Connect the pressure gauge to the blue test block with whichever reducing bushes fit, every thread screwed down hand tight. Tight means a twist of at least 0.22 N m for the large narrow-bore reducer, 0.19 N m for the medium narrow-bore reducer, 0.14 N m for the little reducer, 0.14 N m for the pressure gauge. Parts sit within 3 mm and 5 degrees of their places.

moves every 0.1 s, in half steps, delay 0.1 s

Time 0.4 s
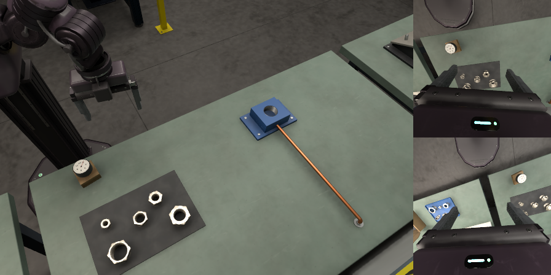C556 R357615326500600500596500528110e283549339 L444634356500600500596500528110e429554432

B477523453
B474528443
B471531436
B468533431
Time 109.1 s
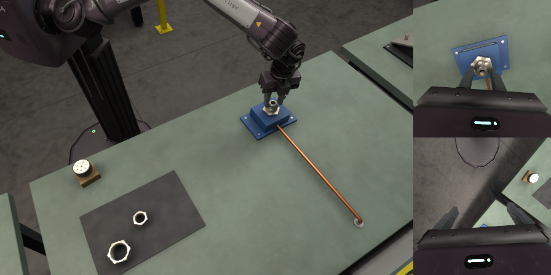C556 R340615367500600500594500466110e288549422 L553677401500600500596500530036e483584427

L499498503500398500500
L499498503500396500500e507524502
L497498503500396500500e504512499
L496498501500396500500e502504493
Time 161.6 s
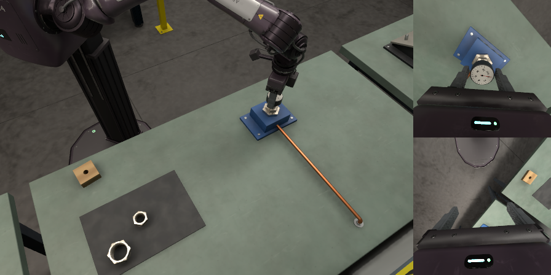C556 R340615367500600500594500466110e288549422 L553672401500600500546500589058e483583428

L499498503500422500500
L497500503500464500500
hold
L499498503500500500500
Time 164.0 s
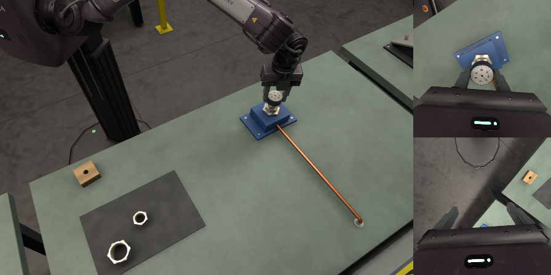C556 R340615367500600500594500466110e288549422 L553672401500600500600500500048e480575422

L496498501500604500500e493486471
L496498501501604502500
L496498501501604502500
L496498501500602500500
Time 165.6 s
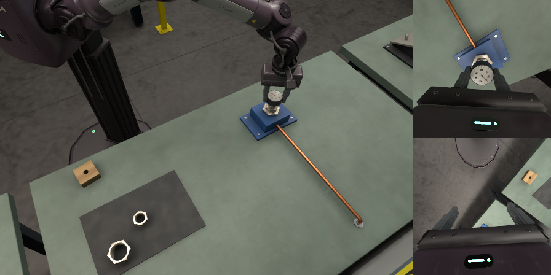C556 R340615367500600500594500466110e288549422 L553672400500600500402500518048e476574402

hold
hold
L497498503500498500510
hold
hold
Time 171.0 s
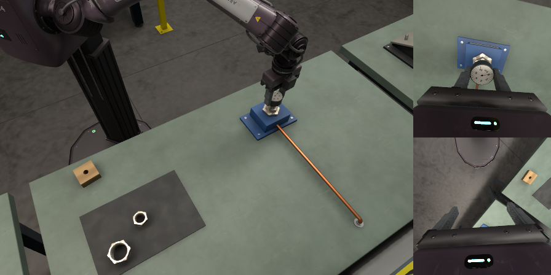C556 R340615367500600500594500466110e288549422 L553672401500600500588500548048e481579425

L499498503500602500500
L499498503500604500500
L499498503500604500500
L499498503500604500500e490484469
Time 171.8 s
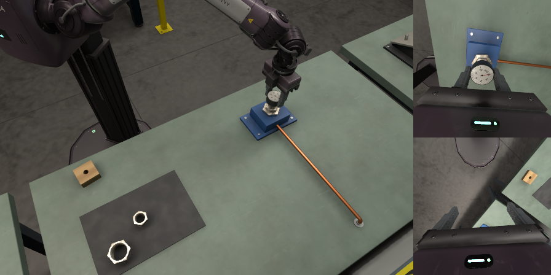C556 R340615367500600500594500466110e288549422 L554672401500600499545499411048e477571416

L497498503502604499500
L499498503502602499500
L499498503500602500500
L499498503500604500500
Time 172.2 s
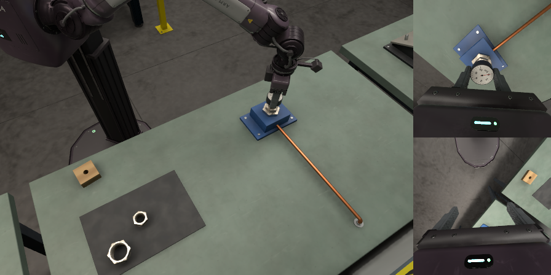C556 R340615367500600500594500466110e288549422 L553672400500600499466500406048e476570411

L499498503502604499500
L499498503502602499500
L499498503500602500500
L499498503500604500500
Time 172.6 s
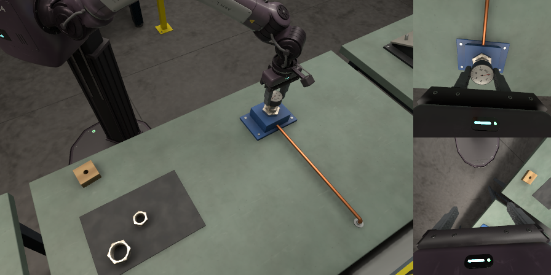C556 R340615367500600500594500466110e288549422 L553672400500600500413500450048e476572406

L499498503500604500500
L499498503500580500500
L499498503500536500500
hold
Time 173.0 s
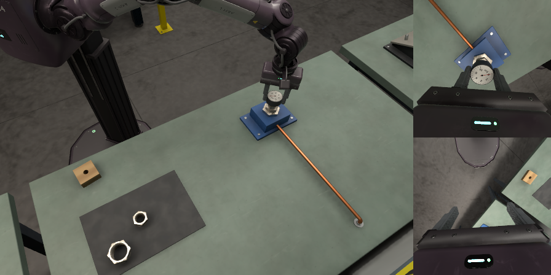C556 R340615367500600500594500466110e288549422 L553672400499600500405499530048e477576402

hold
L499498503499500498510
hold
hold
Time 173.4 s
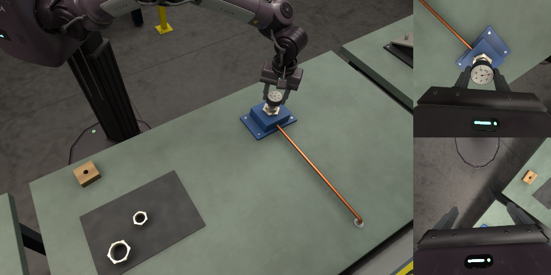C556 R340615367500600500594500466110e288549422 L553672400500600500406500534048e477576402

hold
hold
hold
L497498503500492500500
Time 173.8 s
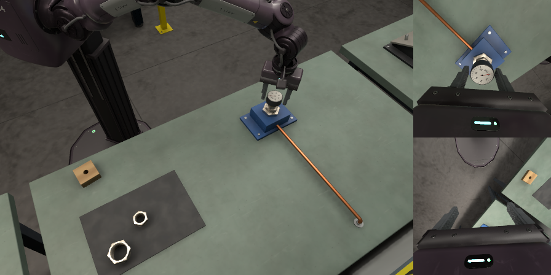C556 R340615367500600500594500466110e288549422 L553672400500600500406500534058e477576401

L499498503500454500500
L499498503500416500500
L499498503500400500500
L497498503500396500500
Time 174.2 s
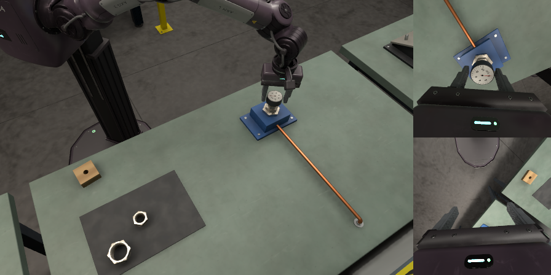C556 R340615367500600500594500466110e288549422 L554672401500600500400500500058e476574404

L497498503500396500500
L498498501500398500500
L498498501500396500500
L499498503502396499500
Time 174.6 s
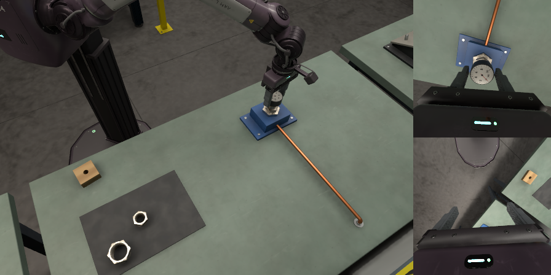C556 R340615367500600500594500466110e288549422 L553672401500600500424499435058e476571409

L499498503502398499500
L499498503499398498500
L499500503499396498500
L499498503500396500500
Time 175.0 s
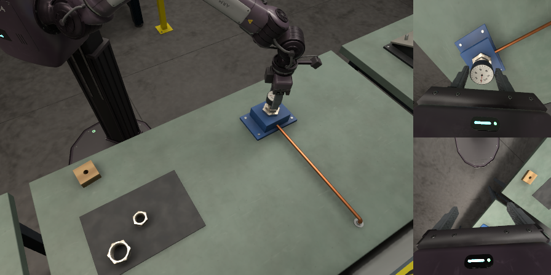C556 R340615367500600500594500466110e288549422 L553672400500600500494500400058e476570414

L499498503500398500500
L499498503500398500500
L499498503500398500500
L499498503500396500500
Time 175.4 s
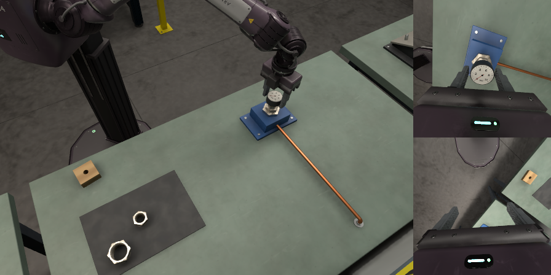C556 R340615367500600500594500466110e288549422 L553672400500600499575499434058e478572419

L499498503500396500500
L499498503501398502500
L499498503501398502500e510522505
L499500503500396500500
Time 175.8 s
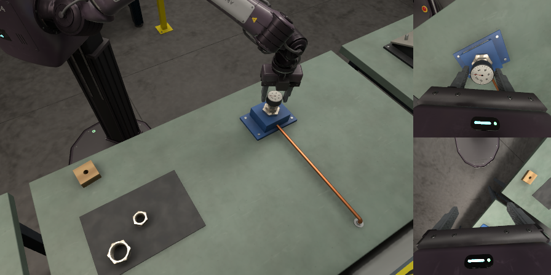C556 R340615367500600500594500466110e288549422 L554672401500600499600500508058e480577424

L498500501500396500500
L496498501500398500500
L497498503500398500500
L499498503500398500500
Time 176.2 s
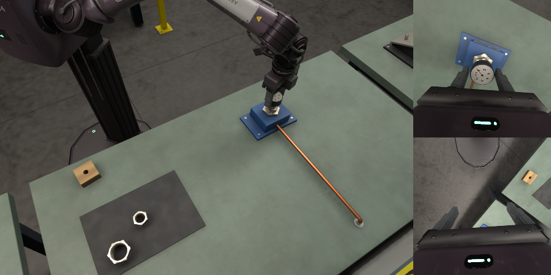C556 R340615367500600500594500466110e288549422 L553672400500600500570500571058e482581427

L499498503500398500500
L497500503500404500500
L496498501500440500500
L499498503
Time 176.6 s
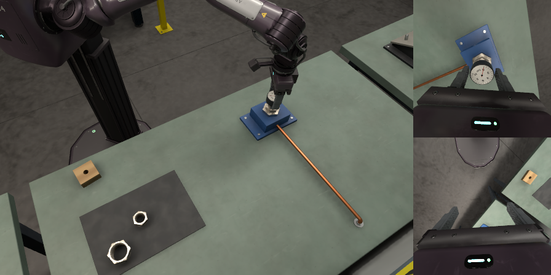C556 R340615367500600500594500466110e288549422 L554672401500600500499500600058e484588429

L499498503500498500500
hold
L499498503500502500460
L499498503500502500460
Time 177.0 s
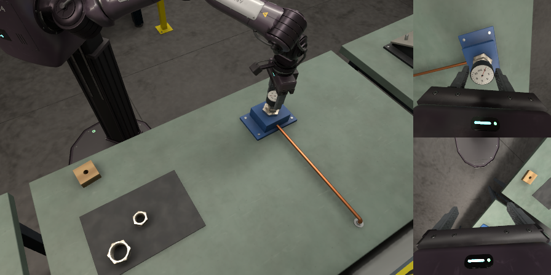C556 R340615367500600500594500466110e288549422 L553672400500600500482500598058e485588429

L497498503500500500460
hold
L499498503498500501460
L499498503498500501490
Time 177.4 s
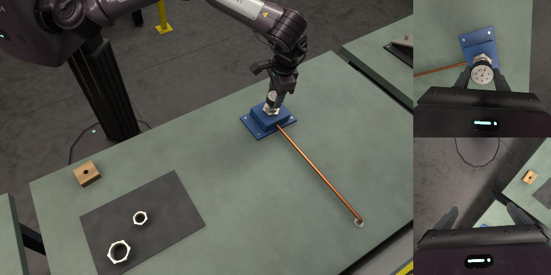C556 R340615367500600500594500466110e288549422 L553672401500600500482500598049e485588429

L499498503500508500490
L499498503500544500490
L499498503500584500500e492478490
L499498503500602500500
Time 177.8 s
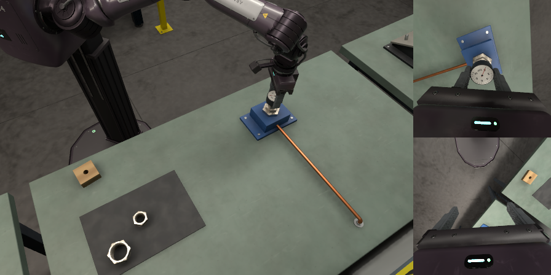C556 R340615367500600500594500466110e288549422 L553672401500600500489500599048e484587428

L499498503500604500500
L499498503500604500500
L499498503500604500500
L499498503500604500500
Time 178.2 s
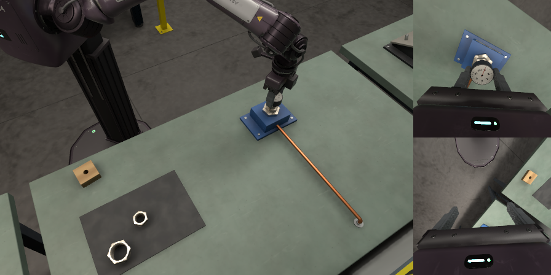C556 R340615367500600500594500466110e288549422 L553672401500600500569500572048e482581426

L499498503500604500500
L499498503500604500500
L499498503500604500500e490480474
L499498503500604500500
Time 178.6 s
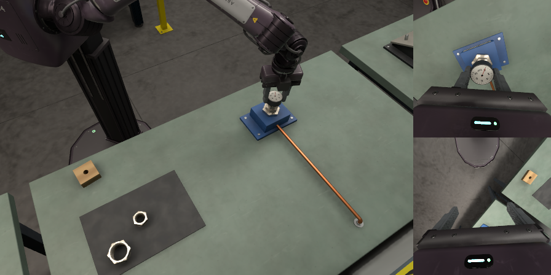C556 R340615367500600500594500466110e288549422 L553672401500600500600500499048e480576423

L499498503500604500500
L499498503501604502500
L499498503500604500500
L497498503500604500500
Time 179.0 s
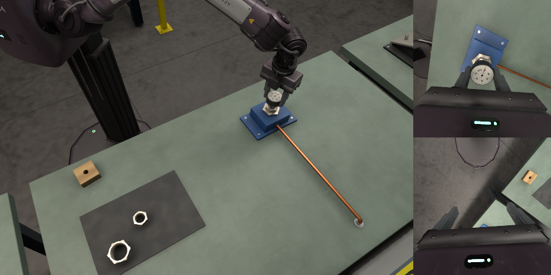C556 R340615367500600500594500466110e288549422 L554672401500600500568500427048e478572418

L499498503502604499500
L499498503500604500500
L499498503500604500500
L499498503502604499500
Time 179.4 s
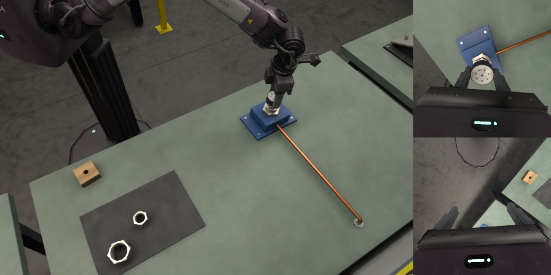C556 R340615367500600500594500466110e288549422 L554672400500600499504499400048e476571414

L499498503502602499500
L499498503500602500500
L499498503500604500500
L499498503502604499500
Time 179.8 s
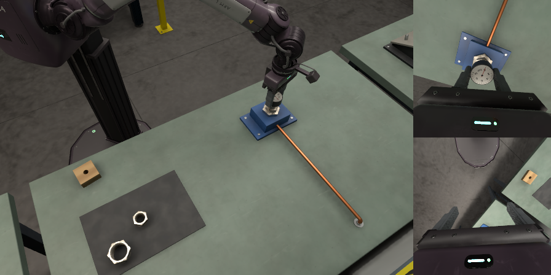C556 R340615367500600500594500466110e288549422 L553673400500600499424499435048e476571409

L499498503500604500500
L499498503500604500500
L499498503499604498500
L499498503500604500500
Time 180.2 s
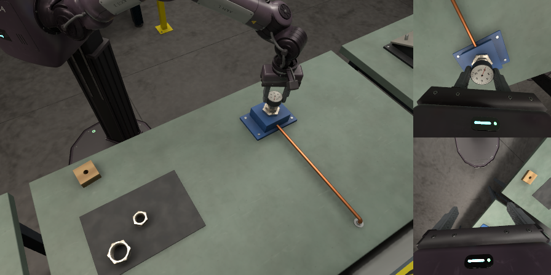C556 R340615367500600500594500466110e288549422 L553673400500600500401500511048e477574403

L499498503500602500500
L499498503499586498500
L499498503500568500500
L499498503500550500500
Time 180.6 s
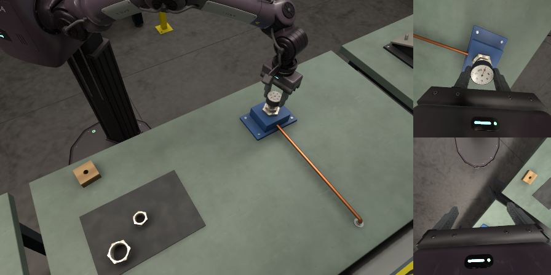C556 R340615367500600500594500466110e288549422 L553673400500600500435500576048e477579399

L499498503499536498500
L498498501498522501500
hold
hold
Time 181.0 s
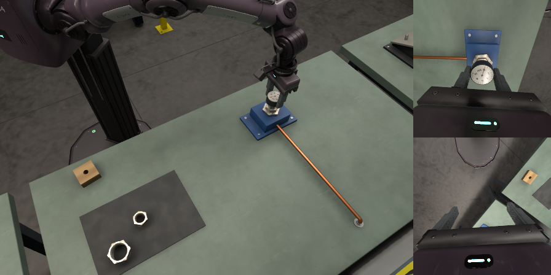C556 R340615367500600500594500466110e288549422 L553673400500600500456500590049e478580398

hold
L499498503500506500527
hold
hold
hold
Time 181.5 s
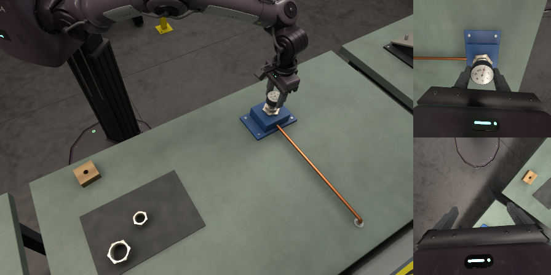C556 R340615367500600500594500466110e288549422 L553673400499600500456500590048e478581398

hold
hold
L497496503
L497482503
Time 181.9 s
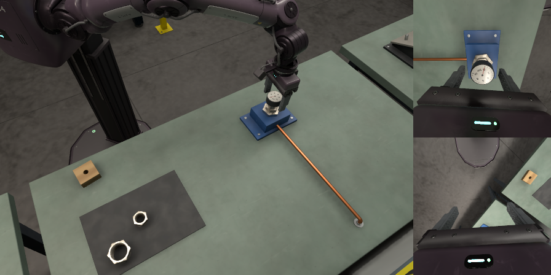C556 R340615367500600500594500466110e288549422 L554673400499600500458500591075e478581398

L497462503
L496438506
L492422512
L483418528
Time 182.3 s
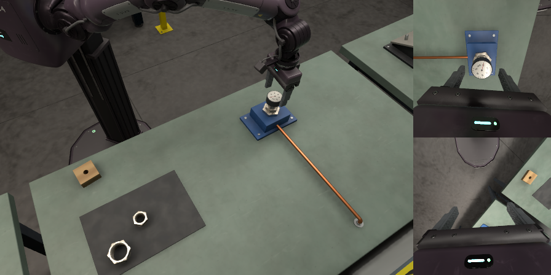C556 R340615367500600500594500466110e288549422 L553667401499600500459500591075e477577399

L476424544
L472438550500500500500
L472454550
L477468539
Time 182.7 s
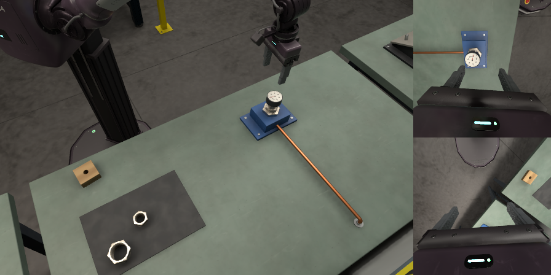C556 R340615367500600500594500466110e288549422 L549648409500600500459500591075e471567402

L483478528
L490484519
L492490514
L495494509
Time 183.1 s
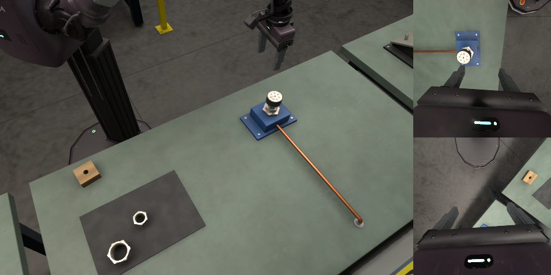C556 R340615367500600500594500466110e288549422 L545643415500600500459500591075e469563403

hold
hold
hold
hold
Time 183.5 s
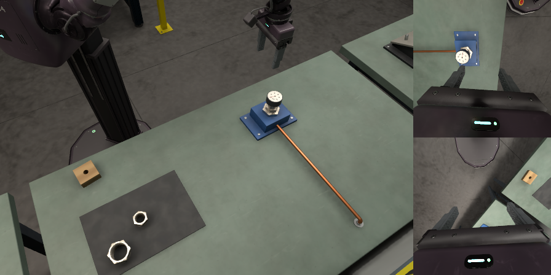C556 R340615367500600500594500466110e288549422 L545643416500600500459500591075e468563403

hold
hold
hold
hold
